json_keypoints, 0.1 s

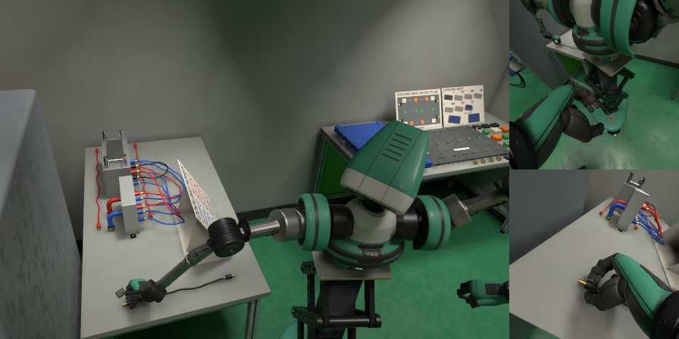R 51 -828 867, 3 -33 -94, -95 -30 7, 26, tips 15 26 124, 24 68 125, 6 67 125, -10 40 66, -21 40 60. L 254 292 1142, -35 20 -92, 32 94 8, 29, tips 15 -25 124, 24 -69 125, 7 -68 125, -10 -40 66, -21 -39 60. Base. Camera 963 -529 2093, -82 10 -56, 7 99 8
{"right": {"points": [46.6, -788.1, 979.8, 72.4, -820.9, 865.0, 29.0, -834.7, 868.3], "thumb": [15.3, 26.5, 124.4], "index": [23.9, 67.6, 125.3], "middle": [6.1, 66.8, 125.2], "ring": [-10.2, 40.1, 65.7], "little": [-21.2, 39.5, 59.5]}, "left": {"points": [295.7, 267.7, 1252.1, 261.7, 314.9, 1144.3, 245.9, 268.9, 1140.2], "thumb": [15.2, -24.9, 124.2], "index": [24.1, -68.8, 124.8], "middle": [6.5, -68.4, 125.3], "ring": [-9.9, -40.1, 66.2], "little": [-21.2, -38.9, 59.9]}, "base": [0.0, 0.0, 0.000]}

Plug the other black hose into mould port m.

{"right": {"points": [46.1, -787.6, 978.4, 67.3, -821.7, 863.8, 32.1, -832.8, 866.6], "thumb": [15.5, 31.2, 124.4], "index": [23.9, 63.5, 125.3], "middle": [6.3, 62.2, 125.2], "ring": [-10.2, 40.1, 65.4], "little": [-20.8, 39.6, 59.6]}, "left": {"points": [295.4, 266.3, 1252.6, 261.6, 313.8, 1144.9, 245.7, 267.4, 1140.7], "thumb": [15.2, -24.7, 124.2], "index": [24.3, -68.6, 124.9], "middle": [6.5, -69.1, 125.4], "ring": [-10.0, -40.1, 66.3], "little": [-21.0, -39.5, 59.3]}, "base": [0.0, -0.1, 0.000]}
